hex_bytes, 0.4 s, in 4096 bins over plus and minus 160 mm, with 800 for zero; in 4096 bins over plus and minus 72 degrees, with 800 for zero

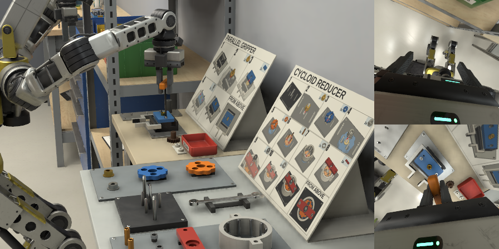R -70 449 1820, 0 100 0, 97 0 -26, 17. L -422 361 2205, 0 100 0, 38 0 -92, 110. Base. Camera 584, 0 29 96, 100 1 0

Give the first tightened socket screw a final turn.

8088017CD800800800FF0800800800800800800000800800800
